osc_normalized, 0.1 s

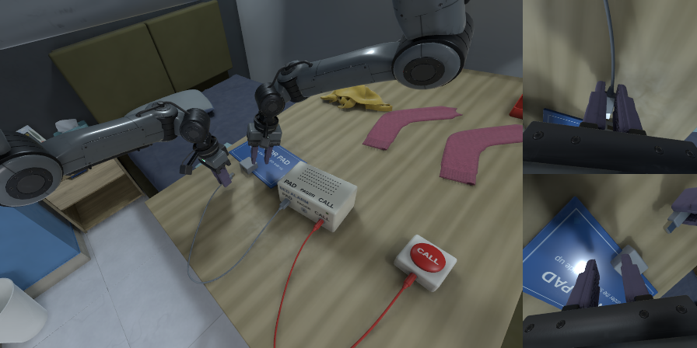R 285 -144 59, 11 25 -96, 20 94 27, 32. L 266 -13 44, -3 -9 -100, 91 41 -6, 15. Base. Camera -282 -11 559, 70 -16 -70, -36 -92 -15

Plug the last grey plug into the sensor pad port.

[0.078, -0.055, -0.027, -0.085, 0.034, -0.025, 0.32, 0.052, -0.029, -0.041, 0.035, -0.009, -0.052, 1.00, 0.000, 0.000, 0.000]
